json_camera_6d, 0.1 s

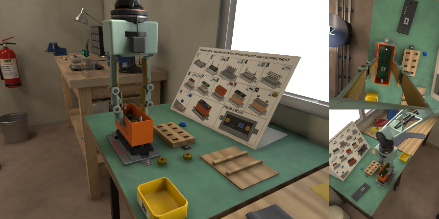R -92 8 614, -3 94 34, 88 -14 45, 59. Camera 325, 2 -94 -34
{"arm": {"position": [-0.092, 0.008, 0.614], "rotation": [-0.474, -0.307, 0.825, 0.880, -0.139, 0.454], "gripper": 0.059}}

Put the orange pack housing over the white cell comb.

{"arm": {"position": [-0.092, 0.015, 0.616], "rotation": [-0.474, -0.307, 0.825, 0.880, -0.141, 0.453], "gripper": 0.051}}
